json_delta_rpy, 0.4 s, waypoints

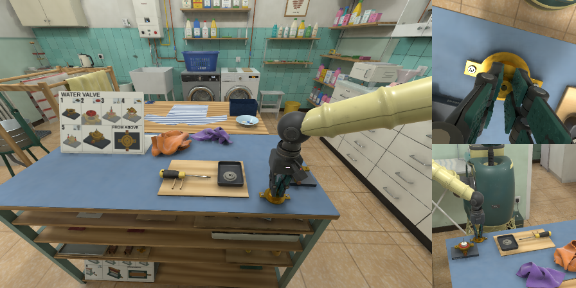R 534 -167 48, 0 0 -100, -1 100 0, 13. Camera 139 7 475, 83 7 -55, 9 -100 0

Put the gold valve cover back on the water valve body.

{"arm": {"position": {"x": 1.6, "y": -2.8, "z": 99.1}, "rotation": {"roll": 0.0, "pitch": -0.1, "yaw": 0.0}, "grip": 0.00}}
